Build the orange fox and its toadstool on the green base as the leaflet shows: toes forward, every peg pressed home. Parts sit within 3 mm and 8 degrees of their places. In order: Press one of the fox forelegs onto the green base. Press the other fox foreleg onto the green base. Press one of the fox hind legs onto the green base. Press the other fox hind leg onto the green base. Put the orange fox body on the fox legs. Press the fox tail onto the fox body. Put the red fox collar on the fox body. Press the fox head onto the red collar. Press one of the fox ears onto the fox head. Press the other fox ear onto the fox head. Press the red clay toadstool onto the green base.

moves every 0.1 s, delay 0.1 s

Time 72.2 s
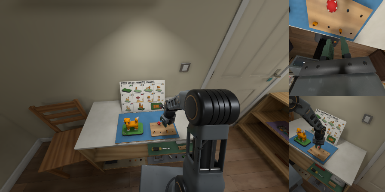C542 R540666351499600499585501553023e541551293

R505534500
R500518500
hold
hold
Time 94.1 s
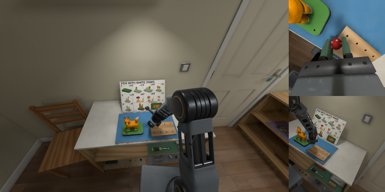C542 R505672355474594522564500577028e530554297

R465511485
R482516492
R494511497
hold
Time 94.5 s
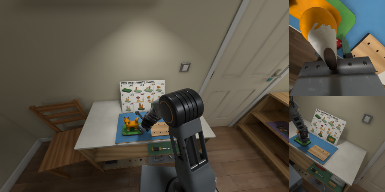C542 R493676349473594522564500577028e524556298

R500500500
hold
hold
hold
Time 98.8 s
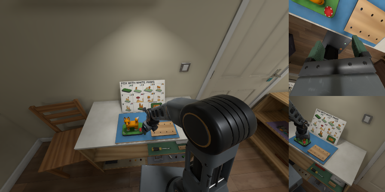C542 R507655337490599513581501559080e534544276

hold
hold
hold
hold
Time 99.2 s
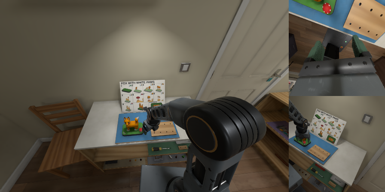C542 R507654337491599511582501557080e534544275

hold
hold
hold
hold
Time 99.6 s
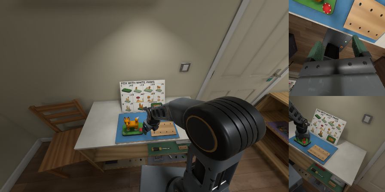C542 R507654337491599511582501557080e534544275

hold
hold
hold
hold
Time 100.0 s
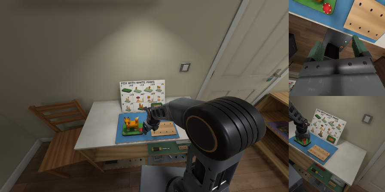C542 R507654337491599511582501557080e534544275

done
